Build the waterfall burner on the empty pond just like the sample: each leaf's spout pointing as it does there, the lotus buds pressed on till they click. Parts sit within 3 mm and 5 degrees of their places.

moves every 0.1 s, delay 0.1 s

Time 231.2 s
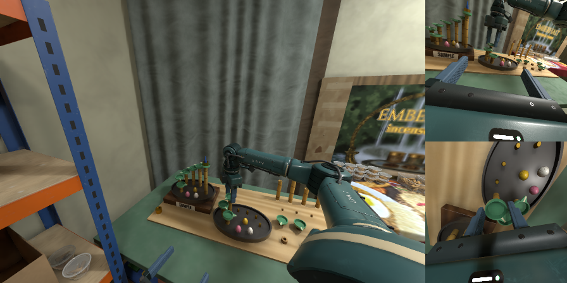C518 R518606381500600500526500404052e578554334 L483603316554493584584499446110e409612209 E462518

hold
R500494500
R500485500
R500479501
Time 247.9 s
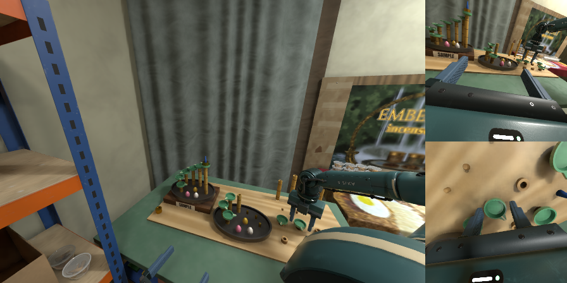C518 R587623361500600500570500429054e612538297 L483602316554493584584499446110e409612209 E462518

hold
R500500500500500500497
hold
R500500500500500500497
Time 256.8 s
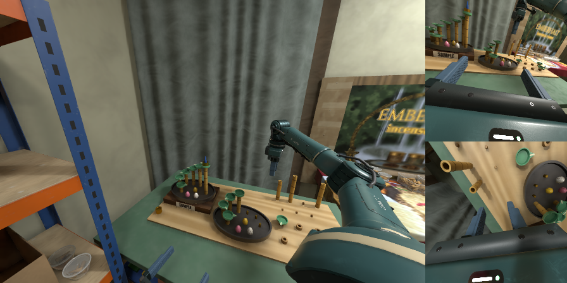C518 R573585400499600500445500417045e588550328 L483603316554493584584499446110e410612209 E462518

R525515513501502499500
R512519506500501499497
R503520502
R499516501501500499497
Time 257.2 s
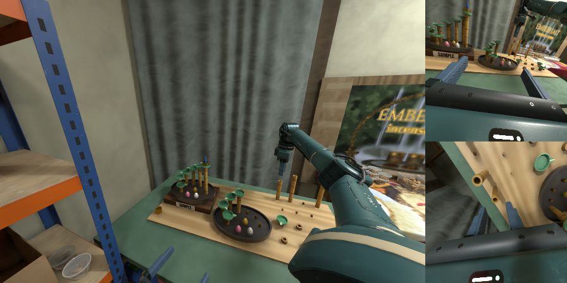C518 R584591405500600500442500419039e584551331 L483603316554493584584499446110e409612209 E462518

R499512500
R500509500
R500509500
R499509500
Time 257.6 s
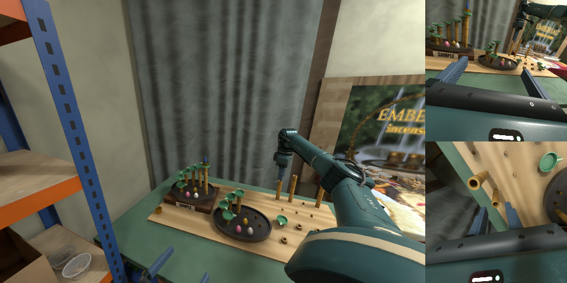C518 R584597405501600501442501419036e585552330 L483603316554493584584499446110e409612209 E462518

R499506500
R499503500500500500503
hold
R500500500500500500497
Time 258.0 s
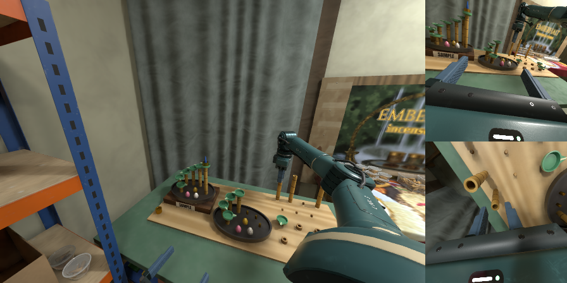C518 R584599405501600501442501419038e586553330 L483603316554493584584499446110e410612209 E462518

hold
hold
hold
hold
R501503501
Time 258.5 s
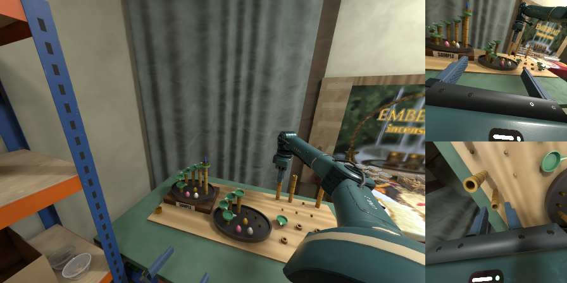C518 R584599405501600501442501419035e586553330 L483603316554493584584499446110e410612209 E462518

R502507501
R502508500
R502508500
R501508500
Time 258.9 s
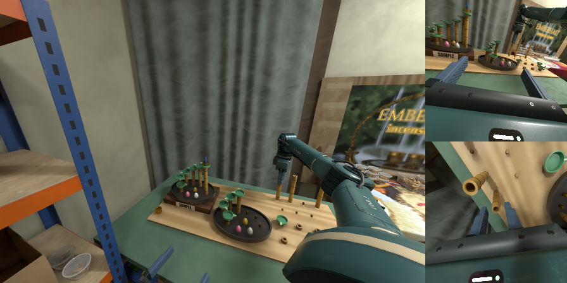C518 R585602405501600501442501419035e585554330 L483603316554493584584499446110e410612209 E462518

R500508500
R500507500
R500506500
R499504500
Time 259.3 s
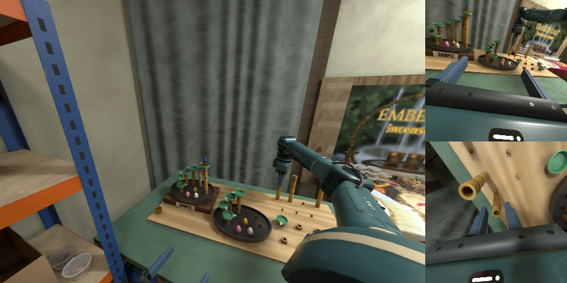C518 R585605405501600501442501419035e586555330 L483603316554493584584499446110e410612209 E462518

hold
R500500500
R500500500500500501497
hold
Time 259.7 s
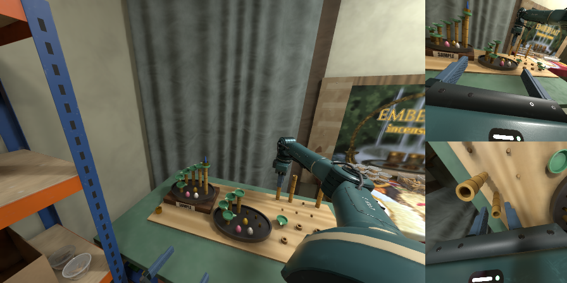C518 R585606405501600501442501419035e586555330 L483603316554493584584499446110e410612209 E462518

R500500500500500500497
hold
R500500500500500500497
hold
